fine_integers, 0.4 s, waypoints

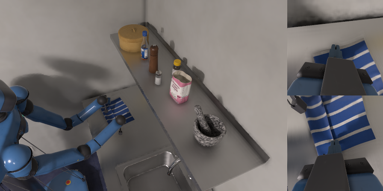R 648 146 28, 3 57 -82, 100 -6 0, 2. L 622 409 28, 22 63 -75, 94 -34 0, 2. Camera 447 -878 1401, 26 64 -72, 92 -38 0
64766,14570,2843,-19386,-18230,-6028,182,62171,40879,2768,-21308,-14978,-8076,175

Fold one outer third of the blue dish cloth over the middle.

64838,14575,2633,-19415,-18234,-6062,782,62243,40845,2621,-21331,-14977,-8112,675
